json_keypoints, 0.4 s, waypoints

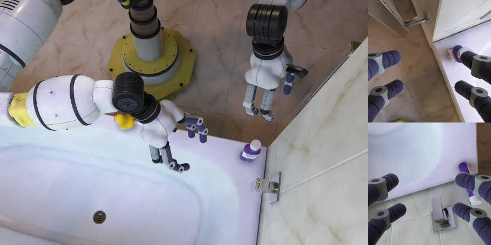R 752 -391 676, 49 20 -85, -24 97 9, 95, tips 29 -65 234, 29 56 234, -29 56 234, -29 -57 234. L 839 -71 754, 32 7 -94, 20 -98 0, 99, tips 29 64 235, 29 -61 234, -29 -61 234, -29 60 235. Camera 963 -603 1647, -28 26 -92, 69 73 0
{"right": {"points": [693.2, -415.1, 777.0, 766.3, -446.1, 670.3, 738.4, -335.1, 680.8], "thumb": [29.5, -64.5, 234.2], "index": [29.5, 56.1, 233.9], "middle": [-29.5, 56.1, 233.9], "ring": [-29.5, -56.9, 233.8]}, "left": {"points": [800.4, -79.9, 867.1, 851.2, -129.8, 753.7, 827.1, -13.1, 754.1], "thumb": [29.5, 64.2, 234.7], "index": [29.5, -60.5, 234.5], "middle": [-29.5, -60.5, 234.5], "ring": [-29.5, 60.2, 234.5]}}

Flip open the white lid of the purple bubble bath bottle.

{"right": {"points": [717.4, -345.9, 719.6, 812.4, -361.9, 626.3, 763.8, -252.7, 635.1], "thumb": [29.5, -62.5, 235.2], "index": [29.5, 63.1, 234.9], "middle": [-29.5, 63.1, 234.9], "ring": [-29.5, -62.9, 234.8]}, "left": {"points": [806.1, -122.5, 832.5, 875.3, -163.6, 726.2, 835.1, -54.8, 721.4], "thumb": [29.5, 61.3, 235.0], "index": [29.5, -60.6, 234.6], "middle": [-29.5, -60.6, 234.6], "ring": [-29.5, 61.0, 234.6]}}
